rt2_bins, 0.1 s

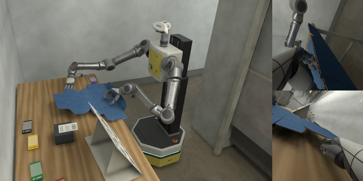R 810 -185 -21, 15 39 -91, 34 84 42, 38, tips 30 105 101, 29 152 109, 5 166 110, -19 156 105. L 564 95 24, 63 -3 -77, -6 99 -10, 60, tips 12 -13 134, 25 -89 136, 7 -89 135, -11 -90 132. Base. Camera 1030 1543 1009, -38 -78 -50, -91 41 5

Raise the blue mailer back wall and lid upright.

0 128 128 128 128 128 128 163 128 128 128 128 128 128 128 129 127 128 128 128 128 128 126 128 128 128 107 128 128 128 128 128 128 128 128 128 128 128 128 128 128 128
